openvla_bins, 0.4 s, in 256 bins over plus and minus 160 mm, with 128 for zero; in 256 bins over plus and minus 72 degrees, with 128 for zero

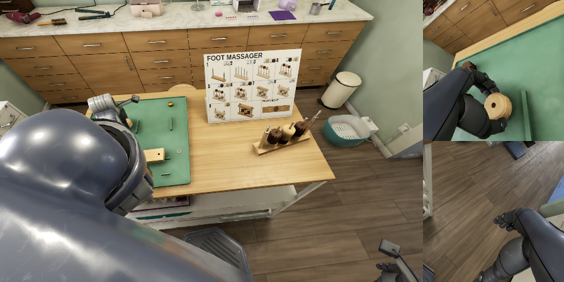R 410 356 433, -19 61 76, 91 -18 37, 96, tips 15 -12 123, 21 106 124, 4 106 125, -13 107 122, -28 104 102. L -402 -88 791, 0 56 83, 50 71 -49, 41, tips 15 -19 125, 24 -74 125, 6 -75 125, -10 -40 59, -21 -41 54. Base. Head 33 56. Camera 1497, 0 -56 -83

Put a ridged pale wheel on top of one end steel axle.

128 128 128 128 128 128 255 128 128 128 128 128 128 128 128 128 128 128 128 128 128 128 154 112 100 128 130 132 70 128 128 128 128 128 128 128 128 128 127 127 126 128 127 126 128 128 128 128 128
